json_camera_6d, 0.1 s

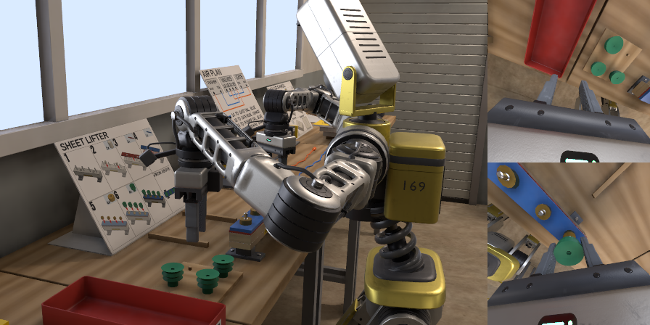R 84 41 1459, -2 97 23, -63 -19 76, 45. L -85 121 952, -2 97 23, 16 -23 96, 43. Base. Camera 526, 2 -97 -24
{"right": {"position": [0.084, 0.041, 1.459], "rotation": [-0.780, 0.131, -0.612, -0.626, -0.192, 0.756], "gripper": 0.045}, "left": {"position": [-0.085, 0.121, 0.952], "rotation": [-0.986, -0.056, 0.156, 0.165, -0.227, 0.960], "gripper": 0.043}, "base": [0.000, 0.000, 0.000]}

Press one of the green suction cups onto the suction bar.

{"right": {"position": [0.084, 0.047, 1.461], "rotation": [-0.780, 0.131, -0.612, -0.626, -0.191, 0.756], "gripper": 0.037}, "left": {"position": [-0.085, 0.121, 0.952], "rotation": [-0.986, -0.056, 0.156, 0.165, -0.227, 0.960], "gripper": 0.043}, "base": [0.000, 0.000, 0.000]}
